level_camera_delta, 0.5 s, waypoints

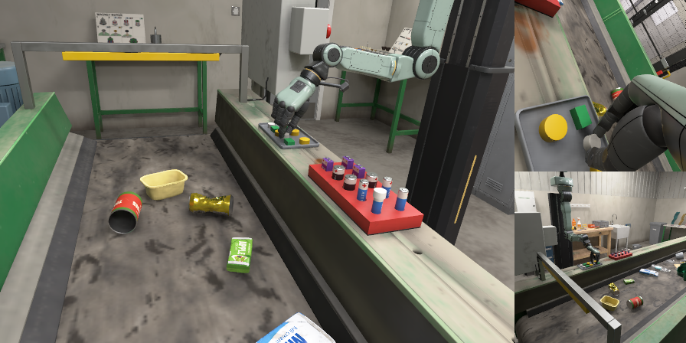R 102 359 1099, -22 96 15, -65 -3 -76, 8, tips 18 35 149, 21 71 150, 8 53 77, -13 50 69. Base. Camera 590, 2 41 91, 100 -5 0

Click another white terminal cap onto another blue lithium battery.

R508467464498496499492t502510498i502491498m500501499r500502498 B500500500
